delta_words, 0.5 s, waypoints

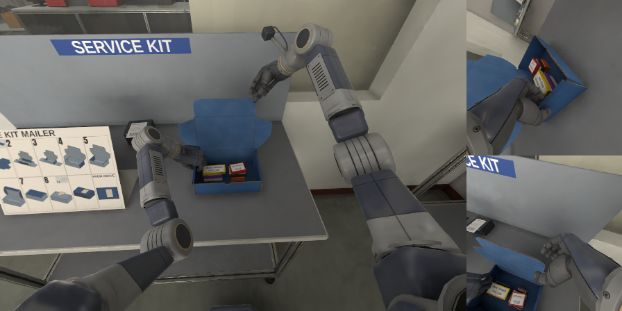R 74 308 603, -48 87 -12, -7 10 99, 42, tips 15 19 125, 21 76 125, 4 75 125, -12 76 122, -27 77 109. L -149 565 492, -2 94 34, -100 0 -5, 4, tips 15 -37 124, 20 -55 125, 4 -56 125, -13 -56 121, -28 -50 108. Base. Camera 1475, 0 71 71, 100 0 0

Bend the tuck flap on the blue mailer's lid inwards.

R left 23 down 33 tipnear 1 cw 2 tipleft 1 close 10t500503500i500495500m500496500r500496500l500496500 L right 0 ccw 1 close 4t502471486i500517492m500507497r501504498l501500500 B500500500
